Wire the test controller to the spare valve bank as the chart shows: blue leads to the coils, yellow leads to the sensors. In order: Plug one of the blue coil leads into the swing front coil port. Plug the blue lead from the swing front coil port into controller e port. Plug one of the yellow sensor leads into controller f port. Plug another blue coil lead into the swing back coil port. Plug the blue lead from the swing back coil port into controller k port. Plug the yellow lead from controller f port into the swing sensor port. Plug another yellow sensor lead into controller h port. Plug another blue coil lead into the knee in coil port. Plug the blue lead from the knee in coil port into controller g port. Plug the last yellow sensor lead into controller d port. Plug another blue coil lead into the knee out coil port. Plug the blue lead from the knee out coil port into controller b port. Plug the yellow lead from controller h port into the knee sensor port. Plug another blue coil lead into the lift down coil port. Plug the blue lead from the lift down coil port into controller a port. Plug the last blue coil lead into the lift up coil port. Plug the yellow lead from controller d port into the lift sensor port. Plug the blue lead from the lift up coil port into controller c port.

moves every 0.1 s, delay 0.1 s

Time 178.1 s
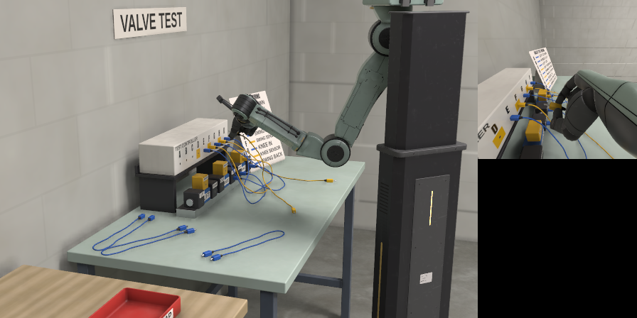C514 R491630835461580545557483580001t520541628i525569632m508555576r487552567e578627772

R459540506485484494500
R462532508489488495500
R468521508493492497500
R476511507497495499500
R486504504
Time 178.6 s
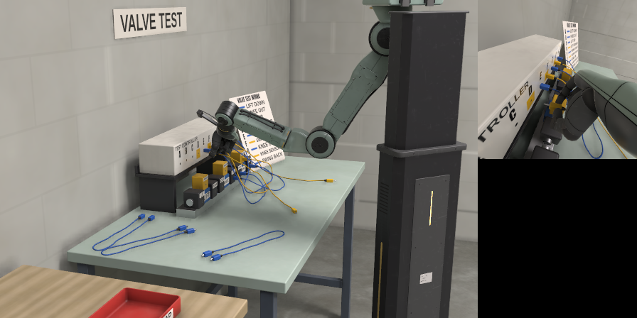C514 R471648838463591520538496592001t520541628i525569632m508555576r487552567e567621778

R494500501
Rt504517491i503482488
Rt504513494i503486492m500500499
Rt503509496i501490494
hold
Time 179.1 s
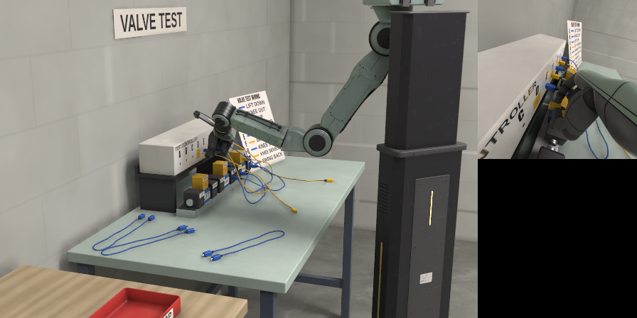C514 R469649839462591519537496593001t522541628i528568632m508555575r487552567e564620779

hold
hold
hold
R500500500499500500500
hold
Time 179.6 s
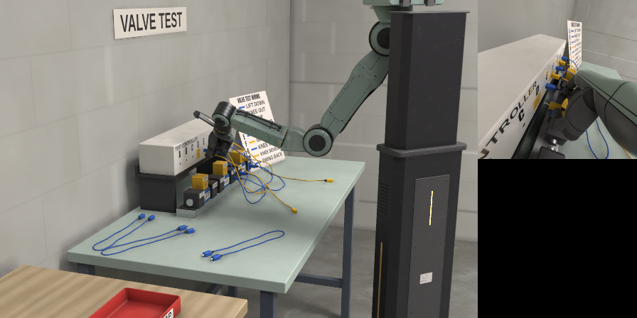C514 R469649839462591519537496593002t522541629i524568632m508555575r487552567e564620779

R499499500
R498499501499501498500
R497499501499501496500
R496500501499501496500
R497500501499501497500
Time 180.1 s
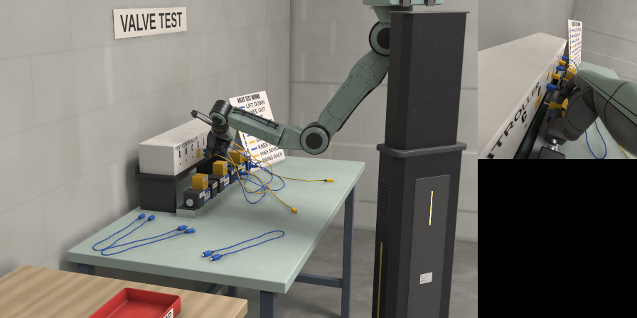C514 R468649839466592518538496592002t522541629i524568632m508555575r487552567e562618780

R499499501
hold
hold
hold
hold
R499500500500499501500
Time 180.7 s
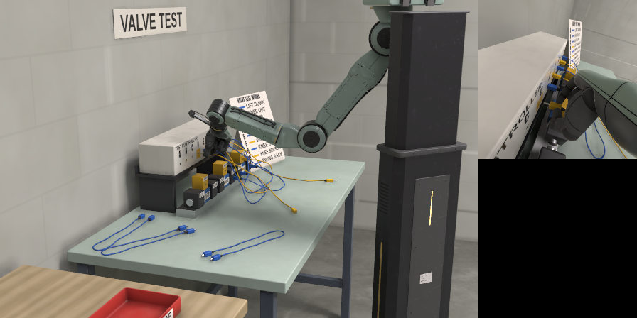C514 R467649839468593517539496592002t522541629i524568632m508555575r487552567e560617780

R497499501501499502500
R496499502501499501500
R494500502
R493500502
R494500502
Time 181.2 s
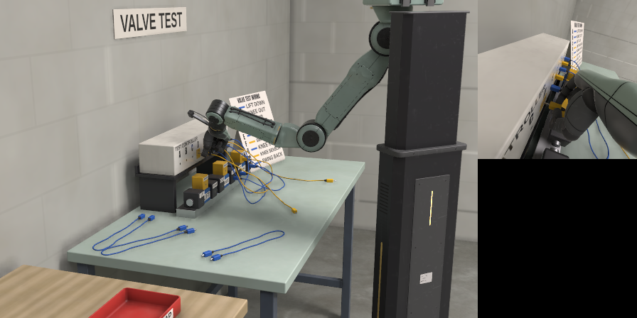C514 R465649840466592518537496593002t522541629i524568632m508555575r487552567e559616780

R496500502
R498499501t501512495i502489494m500500501
Rt502514494i503487493
Rt502515493i503485492
Rt503517492i503483490
